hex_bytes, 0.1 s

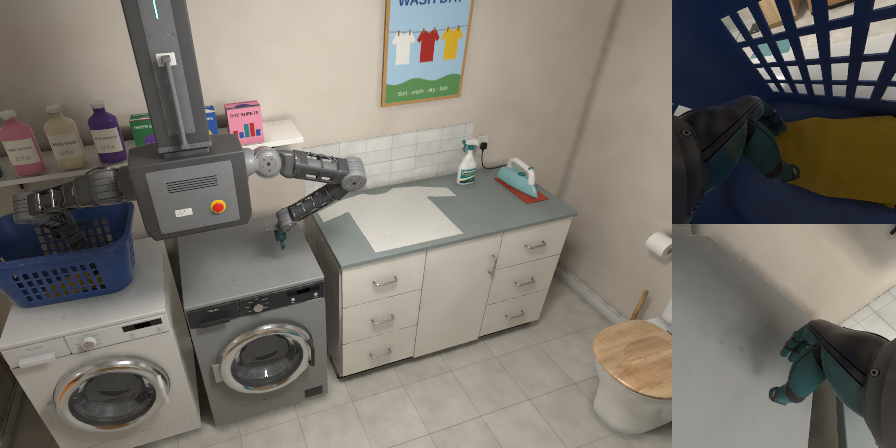R -260 1219 1648, 1 100 1, -34 -1 94, 54, tips 15 12 124, 21 81 125, 4 82 125, -13 82 122. L -1081 1242 1503, -23 96 13, -84 -27 47, 61, tips 15 -9 124, 21 -85 125, 4 -86 126, -13 -85 121. Base. Camera 2166, -1 56 83, 100 1 0

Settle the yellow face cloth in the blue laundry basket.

8008008008008008006DF8008008008008008008008008008008008007E67E97E782282272B52F80080D8008008008007FD7EE7F38007F1800800800800
